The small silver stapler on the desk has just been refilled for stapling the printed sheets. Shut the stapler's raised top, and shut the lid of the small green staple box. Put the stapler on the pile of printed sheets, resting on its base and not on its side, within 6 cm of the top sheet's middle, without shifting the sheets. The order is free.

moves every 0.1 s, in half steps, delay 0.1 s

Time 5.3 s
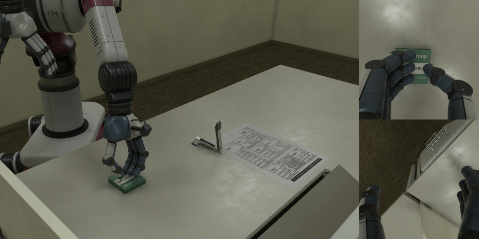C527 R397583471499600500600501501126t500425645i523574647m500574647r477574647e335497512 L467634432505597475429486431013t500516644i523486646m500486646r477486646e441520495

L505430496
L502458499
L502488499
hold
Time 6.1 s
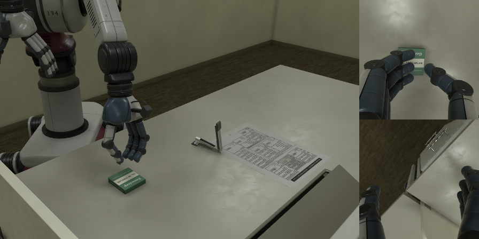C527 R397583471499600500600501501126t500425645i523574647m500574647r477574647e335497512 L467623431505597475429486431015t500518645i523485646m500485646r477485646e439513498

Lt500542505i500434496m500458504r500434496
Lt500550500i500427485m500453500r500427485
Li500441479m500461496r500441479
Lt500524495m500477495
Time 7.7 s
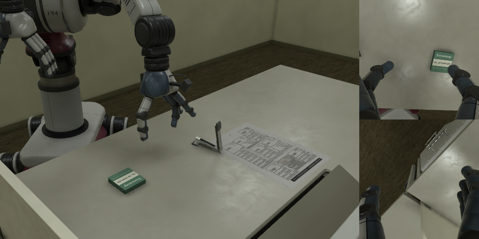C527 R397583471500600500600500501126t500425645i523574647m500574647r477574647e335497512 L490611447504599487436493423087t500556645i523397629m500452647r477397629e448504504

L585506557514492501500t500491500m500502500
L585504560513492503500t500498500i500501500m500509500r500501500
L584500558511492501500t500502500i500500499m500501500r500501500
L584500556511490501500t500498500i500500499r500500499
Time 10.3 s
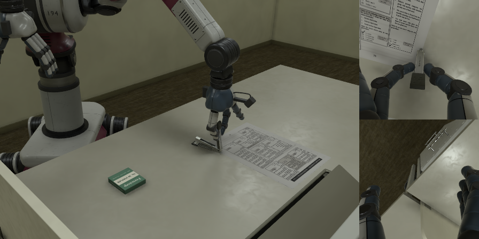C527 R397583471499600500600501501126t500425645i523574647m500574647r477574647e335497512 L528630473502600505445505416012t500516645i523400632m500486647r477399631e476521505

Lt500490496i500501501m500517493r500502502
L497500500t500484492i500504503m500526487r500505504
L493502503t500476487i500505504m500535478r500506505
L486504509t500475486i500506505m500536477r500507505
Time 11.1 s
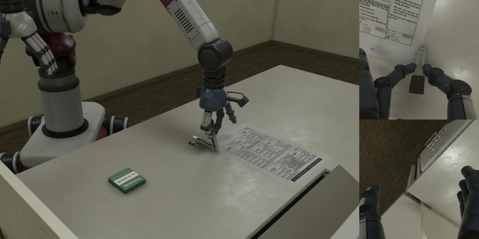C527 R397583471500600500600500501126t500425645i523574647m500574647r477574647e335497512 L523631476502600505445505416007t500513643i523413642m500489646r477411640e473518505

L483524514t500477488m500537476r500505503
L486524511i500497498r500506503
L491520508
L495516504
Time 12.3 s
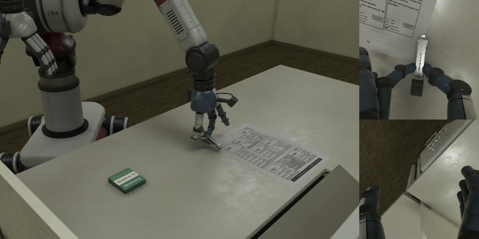C527 R397583471499600500600501501126t500425645i523574647m500574647r477574647e335497512 L521631479511599499446505416007t500513643i523414642m500489646r477421645e471513507

L524470498
hold
hold
hold
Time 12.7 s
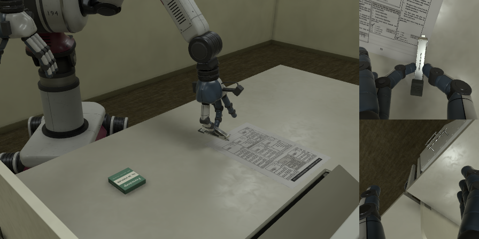C527 R397583471499600500600501501126t500425645i523574647m500574647r477574647e335497512 L525628479514599497446505416007t500513643i523414642m500489646r477421645e471511508

L522498498
L549496494500500497500
L577500494502500496500
L595502493501500494500
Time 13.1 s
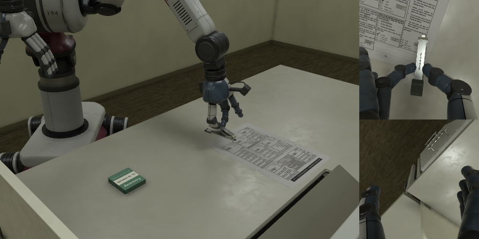C527 R397583471500600500600500501126t500425645i523574647m500574647r477574647e335497512 L534627478515599498446507416007t500513643i523414642m500489646r477421645e475515508

L603502491501502494500
L604500488501502494500
L599504489501500494500
L587512493501500494500
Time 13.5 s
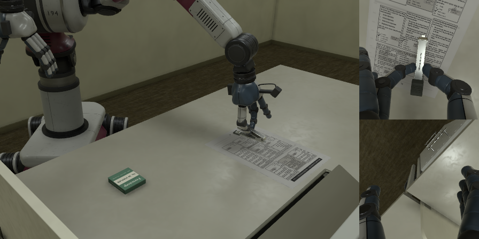C527 R397583471500600500600500501126t500425645i523574647m500574647r477574647e335497512 L553627476518598499446509416007t500513643i523414642m500489646r477421645e483524508

L554530500
L520546502
L500542500
L497530500
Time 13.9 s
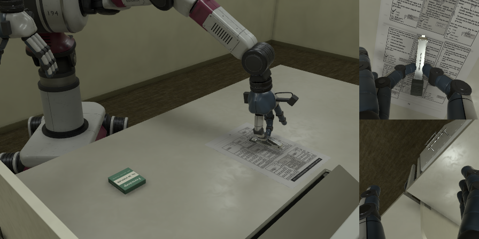C527 R397583471500600500600500501126t500425645i523574647m500574647r477574647e335497512 L562635476520598500446510417007t500513643i523414642m500489646r477421645e491538510

L499516498
L500510500
hold
hold
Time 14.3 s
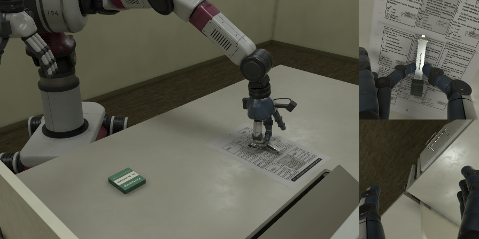C527 R397583471499600500600501501126t500425645i523574647m500574647r477574647e335497512 L562638476520598499446510417007t500513643i523414642m500489646r477421645e491540509

hold
Lt500488495i500499499m500521490
L502498499t500499500i500499500m500501500
L502496499t500502500m500499500
Lt500503500m500498500
L500496500t500504499m500497499
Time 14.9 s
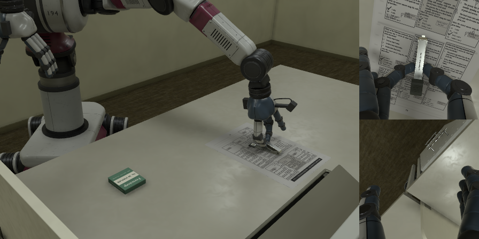C527 R397583471499600500600501501126t500425645i523574647m500574647r477574647e335497512 L562637475520598499446510417010t500515644i523414642m500487647r477421645e491540509

L500494500t500509500i500495497m500491499r500493496
L500484500t500518501i500490493m500482500r500486492
L499472498t500524501i500490493m500476500r500485491
L494446502t500529501i500491492m500473501r500485490
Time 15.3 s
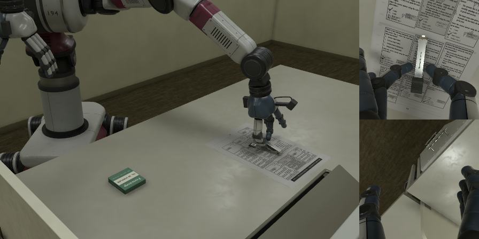C527 R397583471499600500600501501126t500425645i523574647m500574647r477574647e335497512 L563635475520598499446510416033t500526644i523407637m500476646r477413641e491537510

L485422507t500529500i500493494m500472500r500488491
L471412518t500532500i500493494m500471500
L458418531t500528500i500493494m500471499r500495496
L458432534t500520500i500496496r500497498e464414519
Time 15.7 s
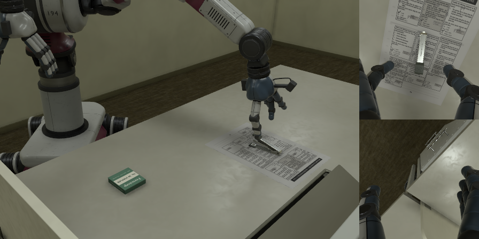C527 R397583471499600500600501501126t500425645i523574647m500574647r477574647e335497512 L559621477520598498446510417090t500554646i523402634m500447647r477400632e487525511

L466450528t500510500i500498498e474438519
L480474516t500506499i500499499
Lr500499499
L500500500
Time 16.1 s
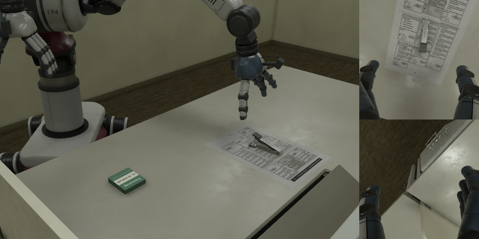C527 R397583471500600500600500501126t500425645i523574647m500574647r477574647e335496512 L552610483520598498446510416126t500573646i523398630m500426646r477399630e481511514

hold
hold
hold
hold
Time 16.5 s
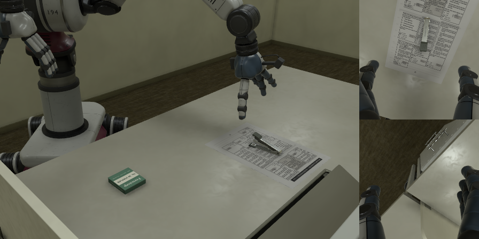C527 R397583471499600500600501501126t500425645i523574647m500574647r477574647e335496512 L552610483520598499446510416126t500576645i523397629m500426646r477399630e481511514

hold
hold
hold
hold
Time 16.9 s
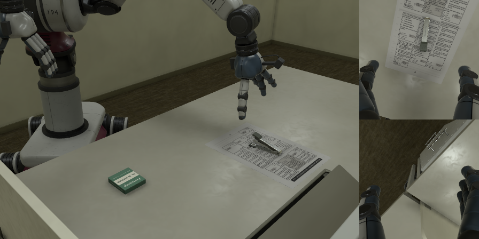C527 R397583471499600500600501501126t500425645i523574647m500574647r477574647e335497512 L552610483520598499446510417126t500576645i523397629m500426646r477399630e481511514

hold
hold
hold
hold
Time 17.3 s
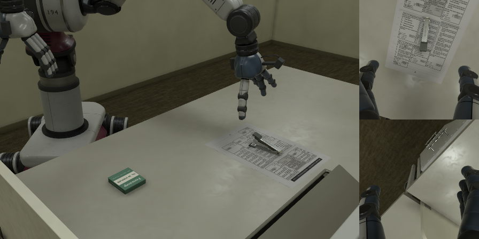C527 R397583471499600500600501501126t500425645i523574647m500574647r477574647e335497512 L552610483520598499446510417126t500576645i523397629m500426646r477399630e481511514

done
